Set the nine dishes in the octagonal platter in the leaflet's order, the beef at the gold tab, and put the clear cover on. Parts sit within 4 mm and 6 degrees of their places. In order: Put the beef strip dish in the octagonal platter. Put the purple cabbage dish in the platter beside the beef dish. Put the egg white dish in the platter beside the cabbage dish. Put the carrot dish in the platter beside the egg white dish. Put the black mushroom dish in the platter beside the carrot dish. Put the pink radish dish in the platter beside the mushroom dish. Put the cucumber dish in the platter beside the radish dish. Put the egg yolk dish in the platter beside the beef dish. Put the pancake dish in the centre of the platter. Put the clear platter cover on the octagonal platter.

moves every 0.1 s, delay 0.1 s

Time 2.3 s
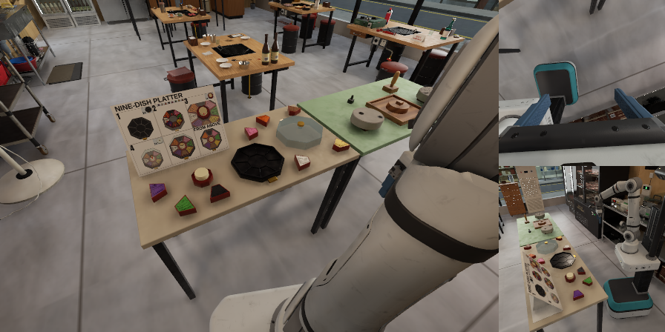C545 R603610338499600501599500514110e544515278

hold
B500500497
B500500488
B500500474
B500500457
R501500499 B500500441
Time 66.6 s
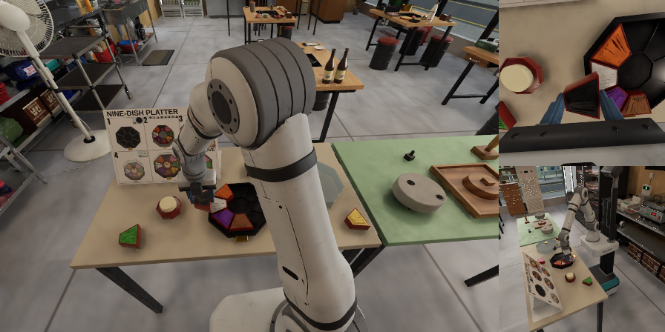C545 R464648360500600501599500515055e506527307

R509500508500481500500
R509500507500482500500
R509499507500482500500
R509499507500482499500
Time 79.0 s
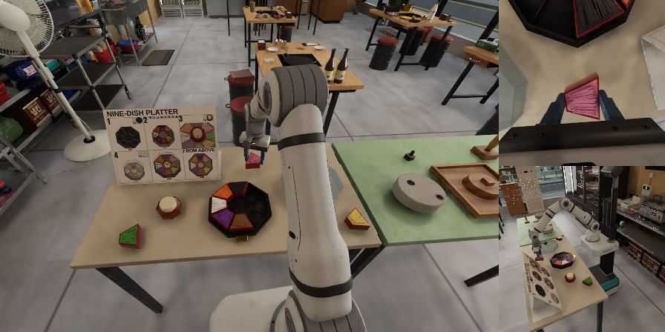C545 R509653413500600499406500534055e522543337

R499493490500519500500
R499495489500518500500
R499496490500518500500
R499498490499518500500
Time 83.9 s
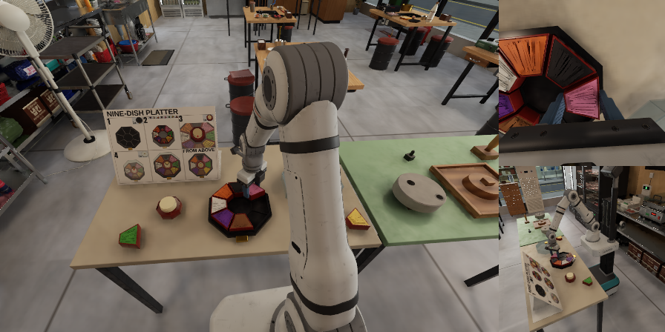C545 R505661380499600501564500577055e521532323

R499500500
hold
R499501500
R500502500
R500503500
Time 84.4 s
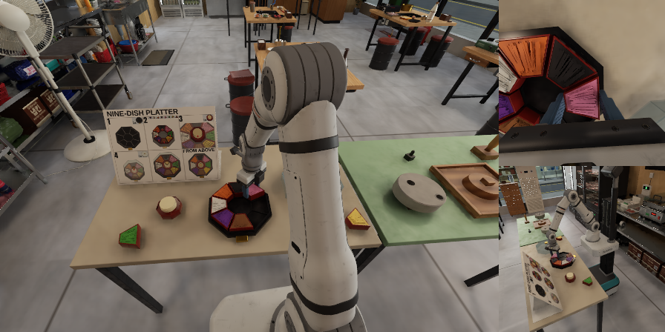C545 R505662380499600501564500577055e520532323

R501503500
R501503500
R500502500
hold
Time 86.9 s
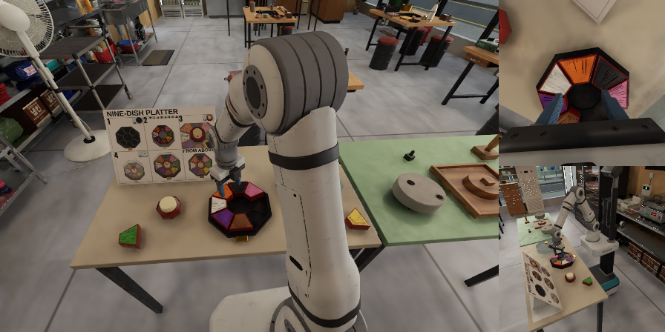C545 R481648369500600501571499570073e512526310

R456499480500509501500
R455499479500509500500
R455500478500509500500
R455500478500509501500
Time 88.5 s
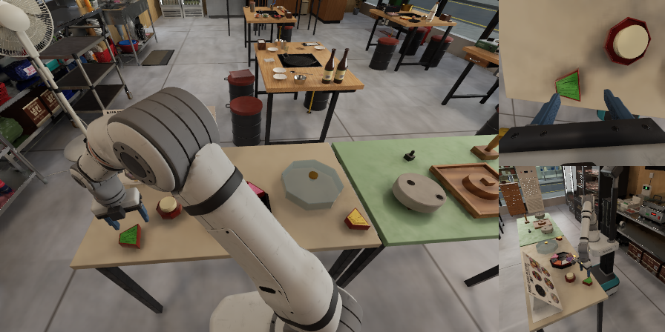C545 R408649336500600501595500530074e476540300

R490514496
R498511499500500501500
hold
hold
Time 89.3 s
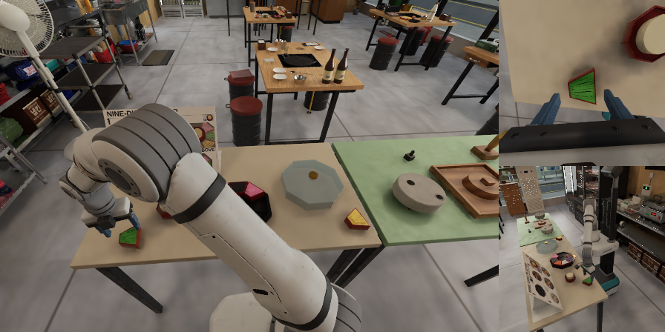C545 R404655334500600501596500529074e472544301

R500517500
R500518500
R500518500
R500515499
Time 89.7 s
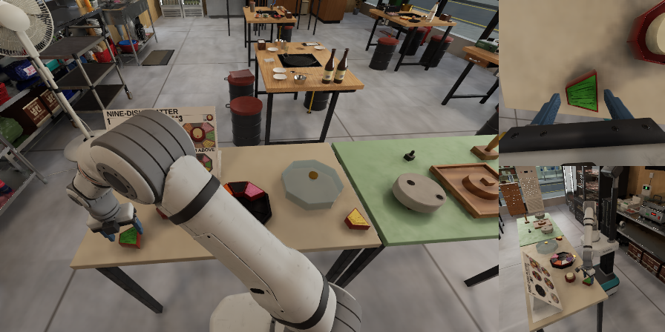C545 R404662334500600501596500529074e469547302

R500510500
R500505500
hold
R500500500
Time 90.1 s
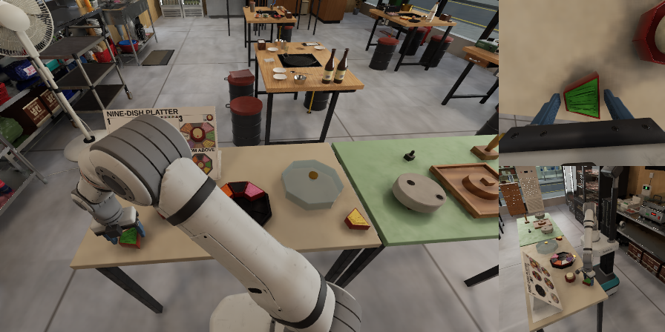C545 R404665334500600501596500529074e468548302

hold
R500500500500500500474
hold
hold
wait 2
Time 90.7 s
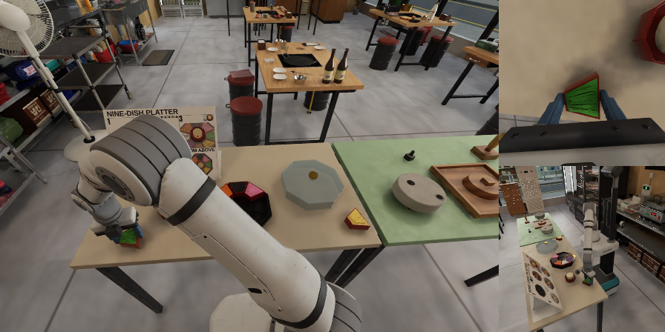C545 R404665334500600501596500529056e468548302

hold
hold
R500499500500500500490
hold
hold
hold
R500500500
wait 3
R501493500
R501485500
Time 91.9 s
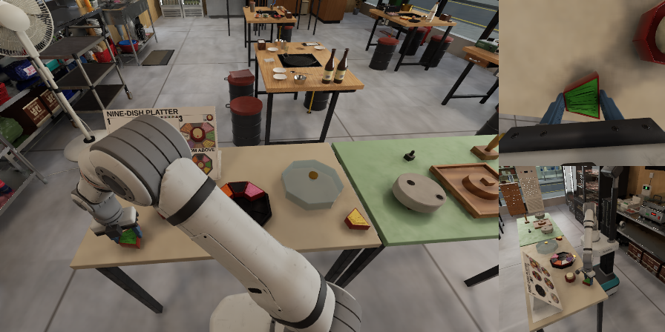C545 R404665334500600501596500529055e469548302

R500475500
R501470500
R509467502
R520468506500501500500
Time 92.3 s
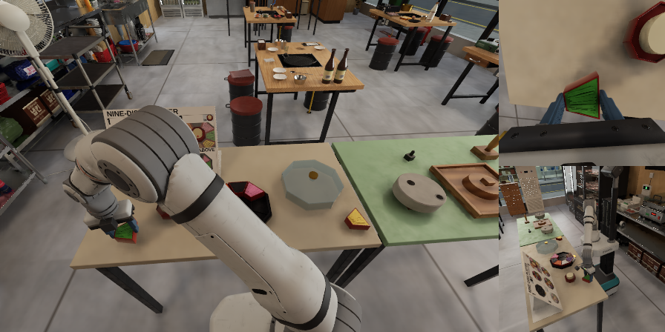C545 R406653334500600501596500529055e474542300

R532479510
R540491512500502500500
R543499512500502500500
R543500513500502499500
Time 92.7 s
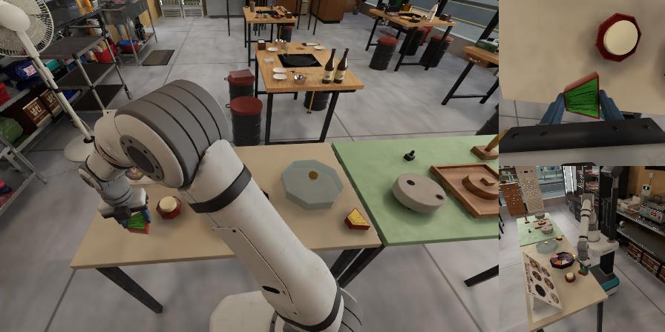C545 R421648339499600501596501526055e485534300

R543500513500502499500
R542500513500503500500
R542499513501503500500
R543499513500503499500
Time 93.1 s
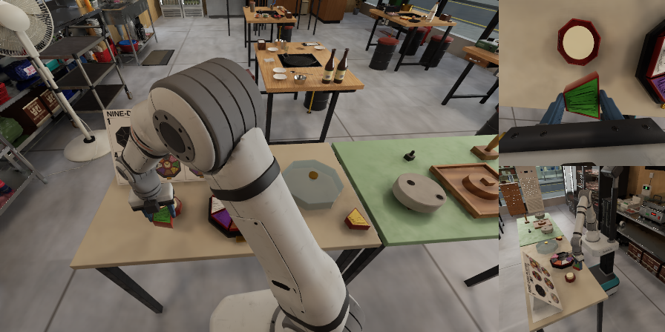C545 R438648344499600501597501523055e494529301

R543500513500503499500
R543500512
R543500512500502500500
R542498512500503500500
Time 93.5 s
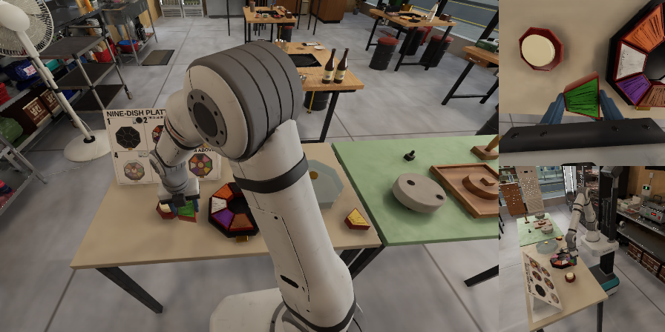C545 R456648350499600501598501520055e503526302

R541499513500503499500
R541499512500503499500
R541500512501503499500
R542499513501503500500
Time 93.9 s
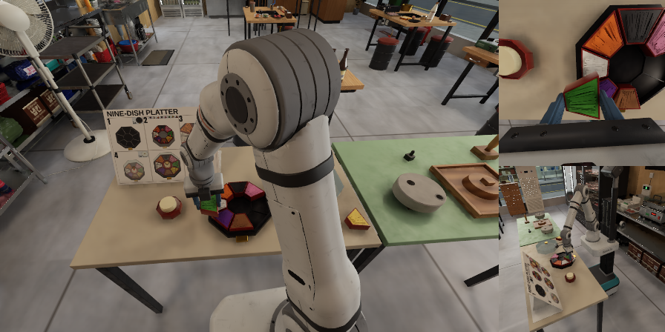C545 R473648355499600501599501515055e512523302

R542500513500502500500
R542499513500502500500
R542499513500502499500
R543499513500502499500
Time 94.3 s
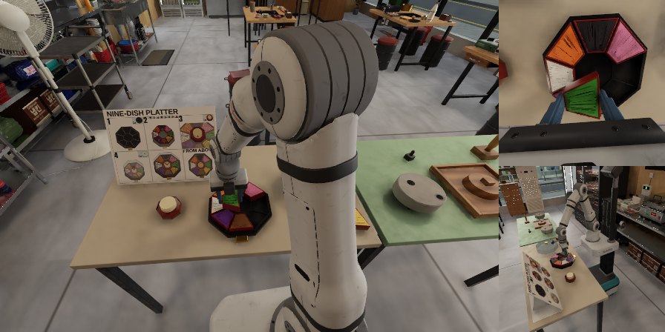C545 R491647360499600501599501512055e519522303

R543500514500502499500
R542502513
R536506511
R528511509
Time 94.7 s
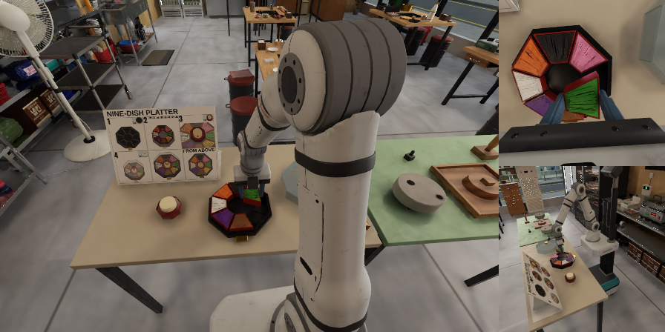C545 R508649366499600501599501510055e525522306

R515515506
R505515502
R500509500
R500503499500501500500
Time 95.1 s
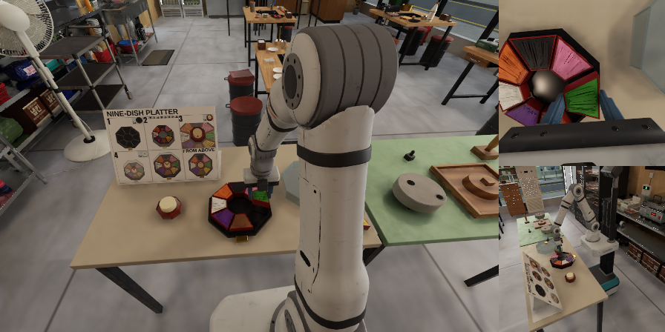C545 R512654367500600501599500510055e526524310

hold
R500499500
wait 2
R500501500
R499503501
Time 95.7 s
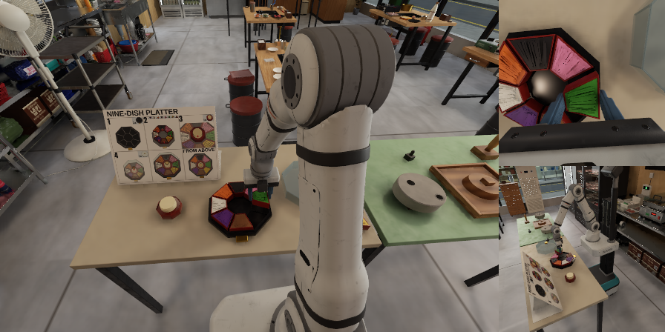C545 R512654367500600501600500509055e526524310

R499506501
R500507501
R500509501
R500510500
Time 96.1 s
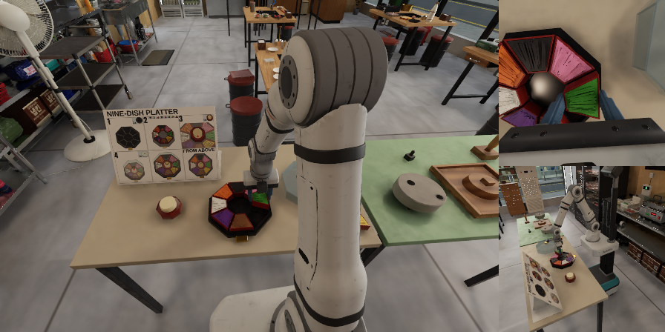C545 R512657368500600501600500509055e525526313

R499509500501499500500
R500507500
R500505500
R500504500
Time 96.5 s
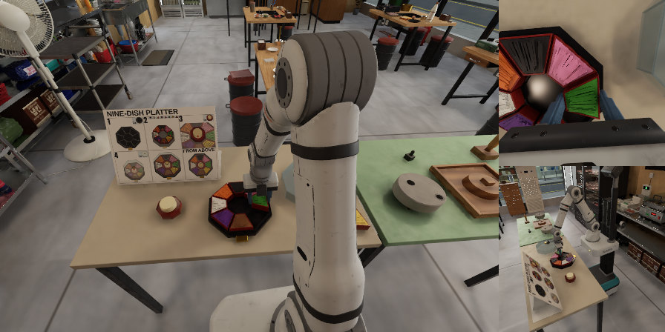C545 R511661368500600502599500510055e524527316

hold
hold
R500500500
hold
hold
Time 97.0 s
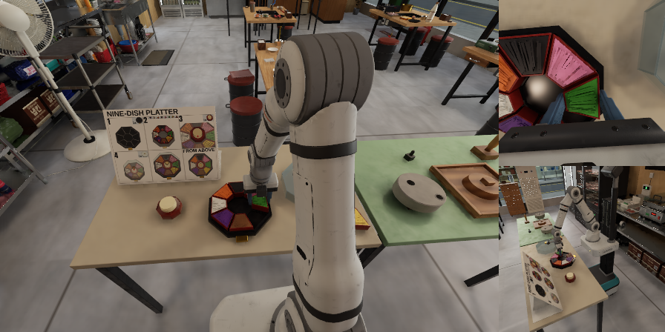C545 R511661368500600502599500510055e524527316

R500499499500501500500
R501500499
hold
R501501500
R500502500
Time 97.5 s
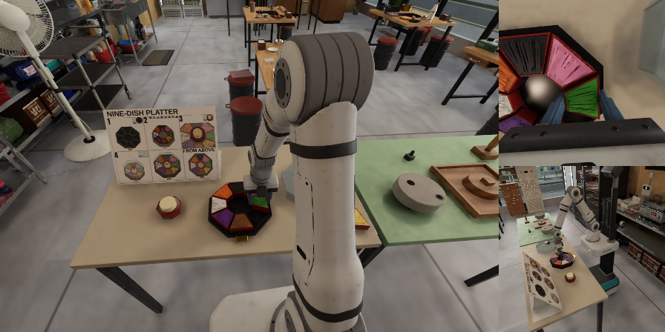C545 R512662367500600502600500509055e524527316

R500503499
R500504499
R499503499
hold
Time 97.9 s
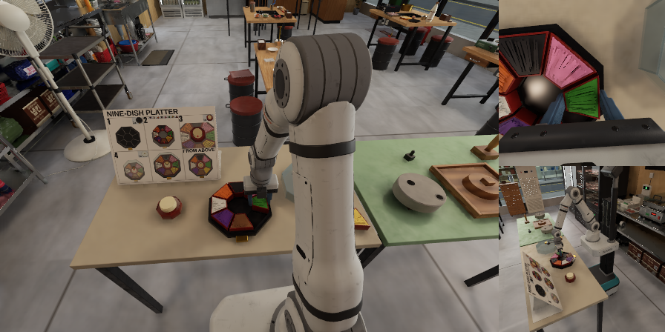C545 R512663367500600502600500509055e524528317

R500500500
hold
hold
R500500500500500500514
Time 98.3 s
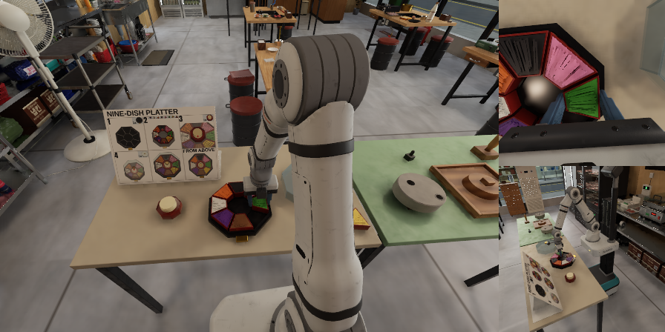C545 R512663367500600502600500509055e524528317

R500500500500500500510
hold
hold
hold
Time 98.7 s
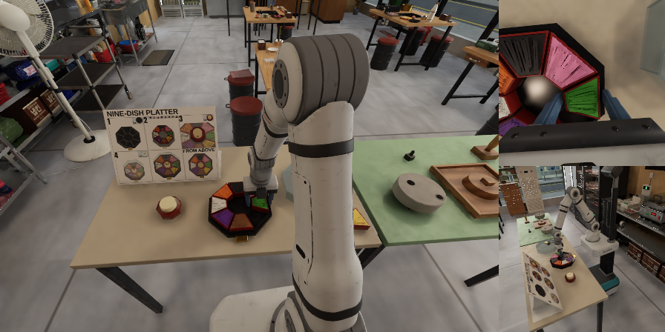C545 R511663367500600502600500509065e524528317

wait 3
R500493500
R501485500
R502475499
R506470498
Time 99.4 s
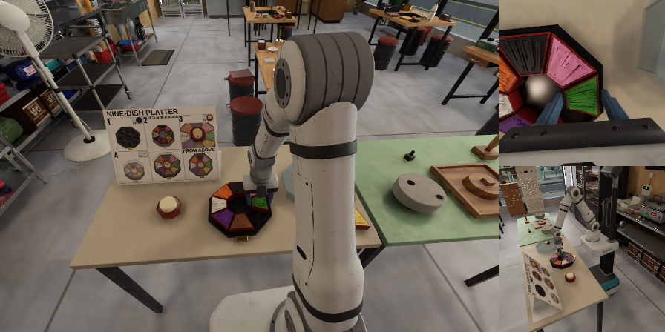C545 R512659367500600502600500509065e525525313

R519472496
R532479494499498500509
R542489492499497500500
R544496492500497500500
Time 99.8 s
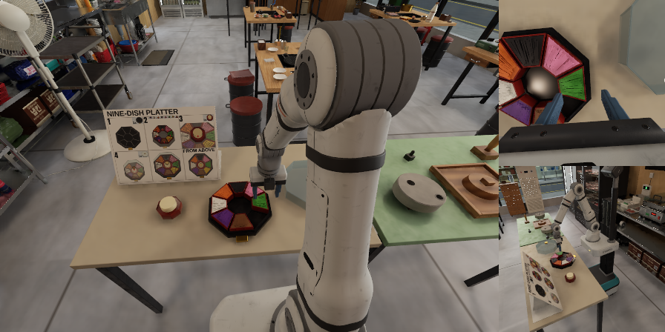C545 R521649365499600501599501511066e531521304

R545499490500497499500
R545500489500496499500
R545501490500496499500
R546502491500496500500
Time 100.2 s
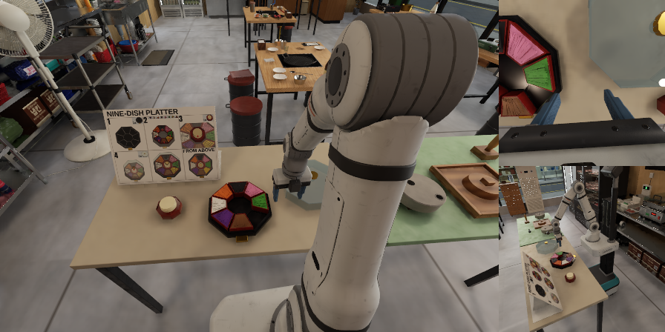C545 R540649361499600501599501516074e538520301

R547501492500495499500
R547500492500495499500
R547500491500496499500
R548500490499496499500
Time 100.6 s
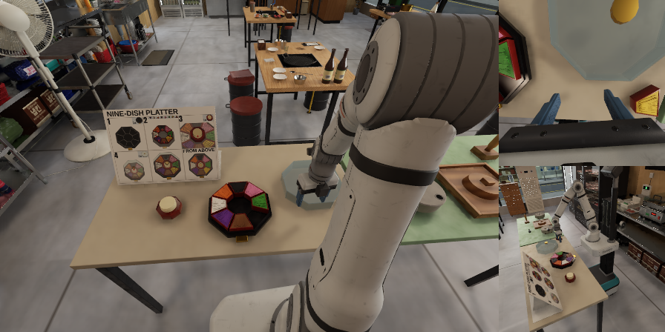C545 R559649358499600502597501522074e545520300

R547500491499496499500
R546499492500496499500
R546500492500496499500
R545500492500496499500
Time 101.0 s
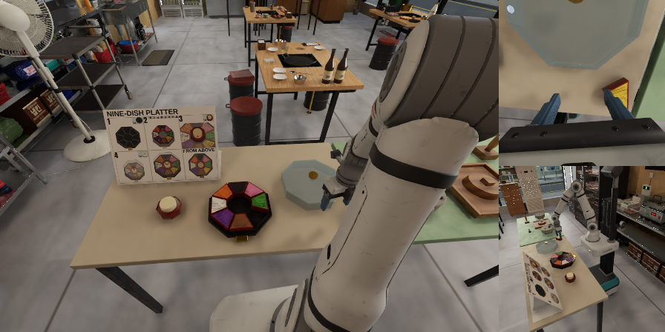C545 R578649354499600501596501528074e552521300

R541503493500497500500
R534507494500498500500
R521513496
R509515499
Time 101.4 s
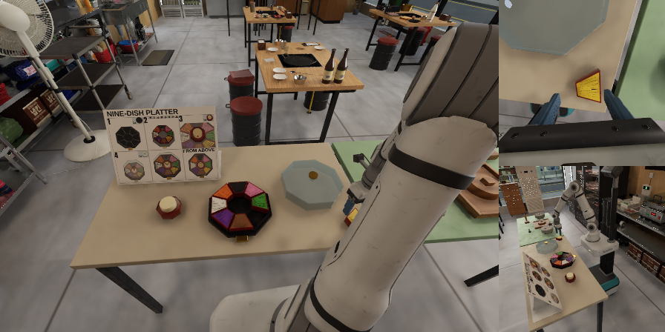C545 R594651351498600501595501531074e559523302

R502510500
R500504500
hold
R500500500
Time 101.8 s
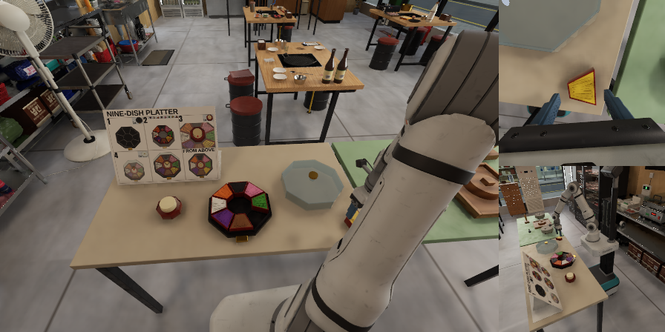C545 R595654351499600501595501531074e561524304

hold
R500503500
R500507500
R501512499
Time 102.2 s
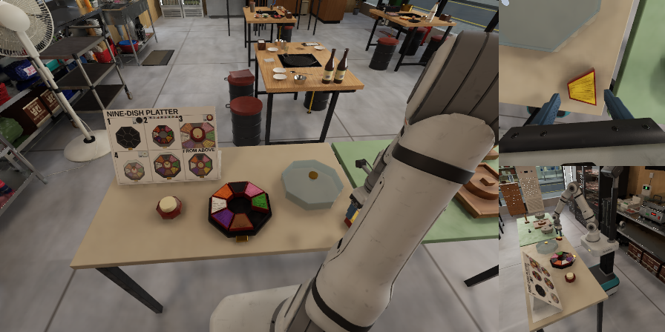C545 R595656351499600501595500531074e561525304

R501515498
R500517499500500499500
R499516500
R499514500
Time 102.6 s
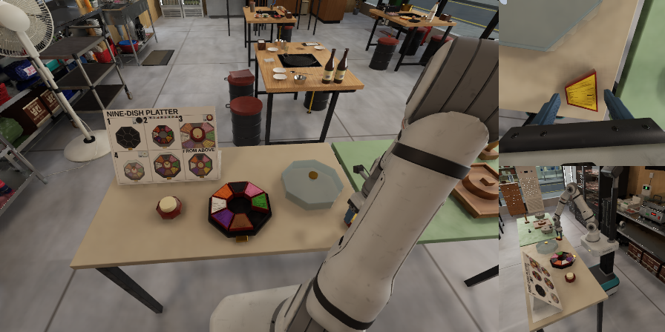C545 R595662350500600501595500531074e564527308

R500510500
R500506499
hold
hold
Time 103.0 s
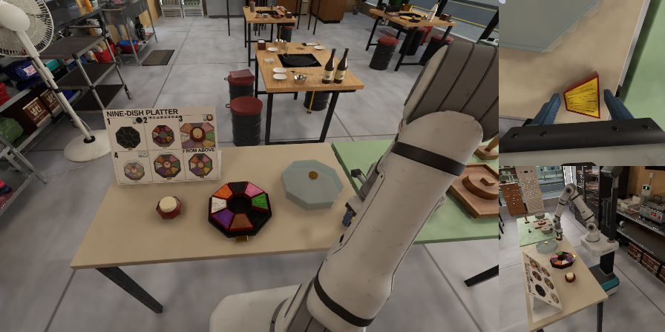C545 R595665350500600501595500531074e566529310

hold
R500499501500500500474
hold
hold
hold
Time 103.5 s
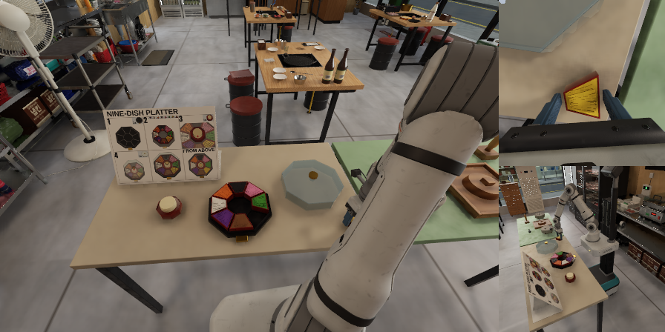C545 R595665350500600501595500531061e565529310

hold
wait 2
R500500499500500500490
hold
hold
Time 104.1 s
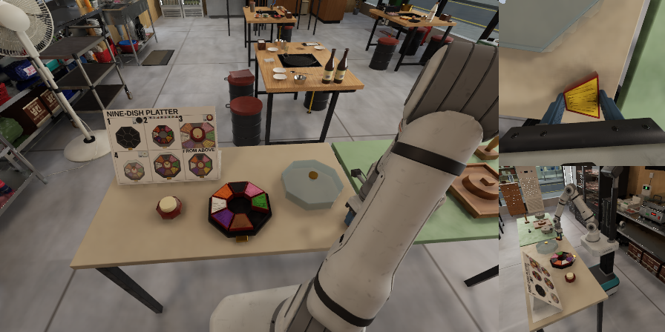C545 R595665350500600501595500531055e565529310

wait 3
R501494501
R501486501
R500476501
R497469500
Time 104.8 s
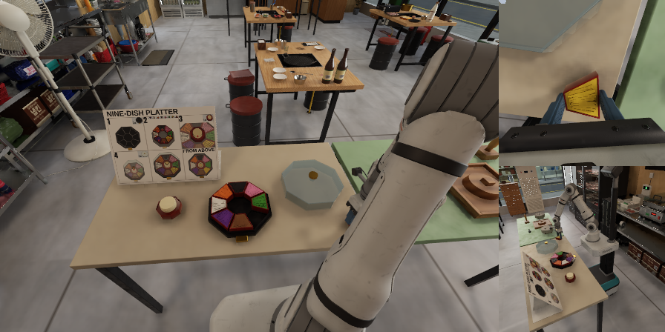C545 R595661350500600501595500531055e563526307

R487468501499504500500
R476472501499508500500
R464483502500511500500
R458493501500513501500
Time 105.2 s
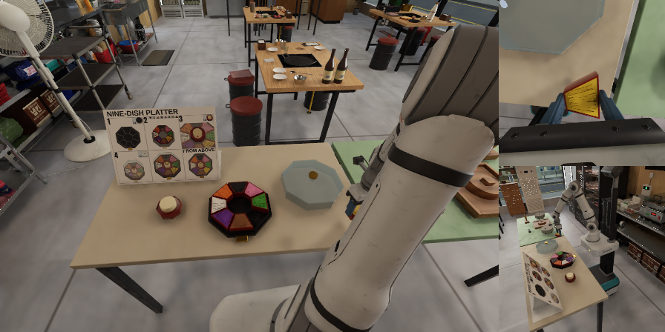C545 R588649351501600501597499524055e554521299

R455499501500514501500
R455500502500516501500
R455500502500517500500
R456500503500517500500
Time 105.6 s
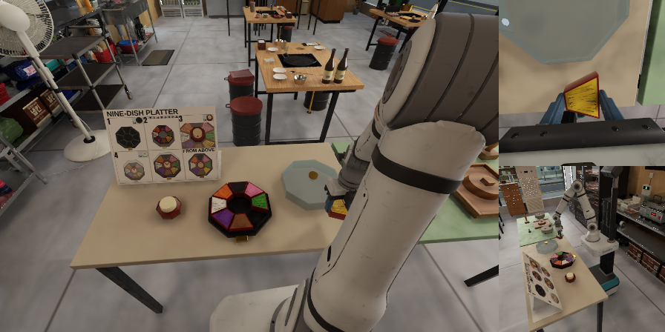C545 R570648352500600500600500503055e546519297

R456500502501518501500
R457500501501518501500
R457499501500518501500
R456499502500518501500
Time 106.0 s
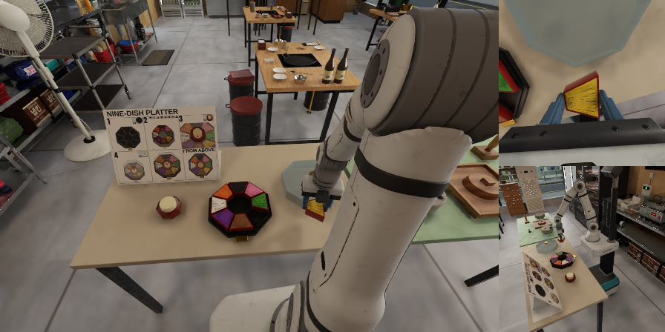C545 R552648352501600501597499478055e540518295

R454500502500518501500
R454500501500517501500
R455500501500516501500
R456500502500515501500
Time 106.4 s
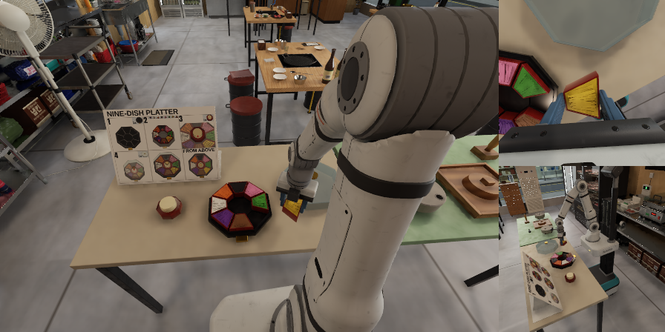C545 R533648353501600501589499454055e534518295

R455501502500514501500
R455501502500512501500
R459503501500508501500
R466505501500504501500
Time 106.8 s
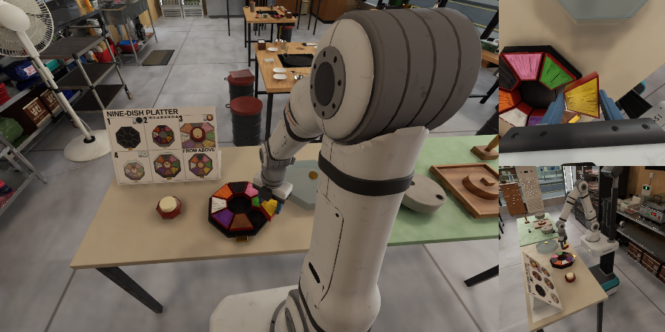C545 R515648354501600501579500438055e528519297

R480511501500502501500
R492514501
R498510501
R500504500
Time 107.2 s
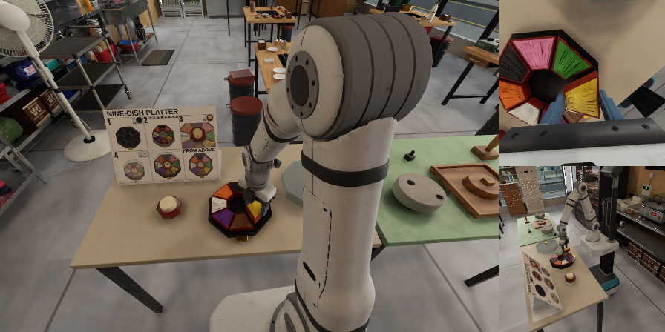C545 R508653354500600500577500436055e525521301

hold
hold
R500501500
R500503501
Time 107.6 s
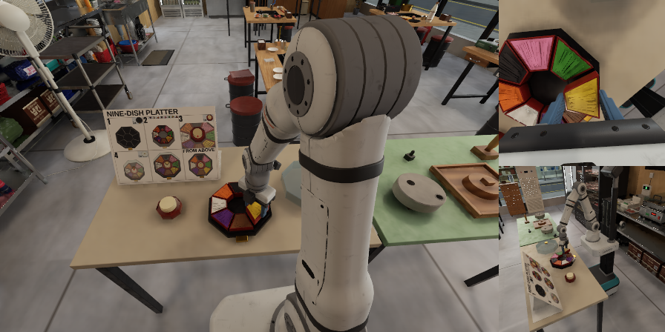C545 R508654354500600501577500436055e525521302

R500506501
R500508500501500499500
R499510500
R499510500
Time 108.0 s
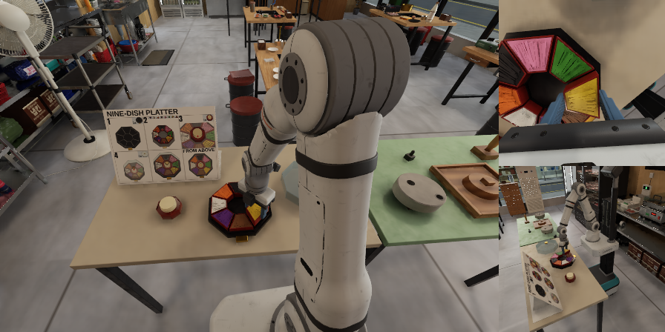C545 R508657354501600501577500436055e524522305

R500510501
R501509500
R500507500
R500504500
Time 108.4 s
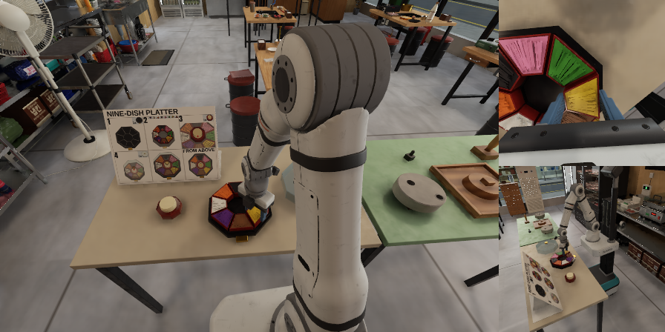C545 R508661354501600501577500436055e523524308

hold
hold
R500500500
hold
hold
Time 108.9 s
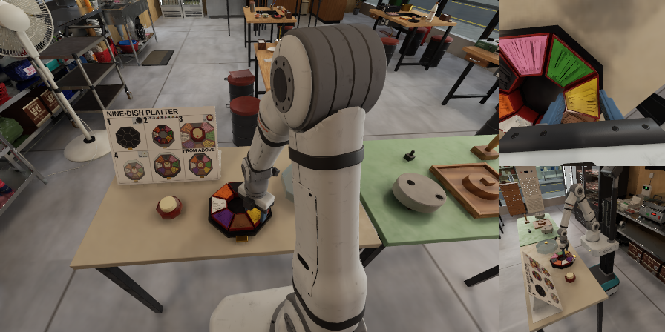C545 R508661354501600501577500436055e522524309

R500500500500501500500
R501501500
R501502500
R500503500
R500503500
